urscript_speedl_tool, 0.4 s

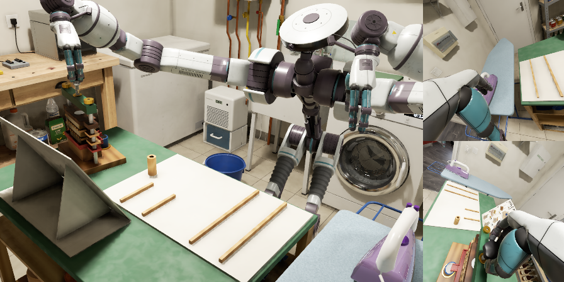R -447 365 1230, 0 100 0, 36 0 -93, 45, tips 21 26 153, 34 91 155, 9 91 154. L 412 398 997, 0 100 0, 18 0 98, 119, tips 21 14 152, 30 -130 154, 6 -130 154. Camera 684, 1 44 90, 100 -3 0

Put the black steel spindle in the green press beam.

speedl(in_tool([0.001, -0.003, 0.028, 0.00, 0.00, -0.15]), a=5) # right
rq_move(191) # right
set_thumb([0.000, 0.000, 0.000]) # right
set_index([0.000, 0.000, 0.000]) # right
set_middle([0.000, 0.000, 0.000]) # right
speedl(in_tool([0.000, 0.000, 0.000, 0.00, 0.00, 0.00]), a=5) # left
rq_move(0) # left
set_thumb([0.000, 0.000, 0.000]) # left
set_index([0.000, 0.000, 0.000]) # left
set_middle([0.000, 0.000, 0.000]) # left
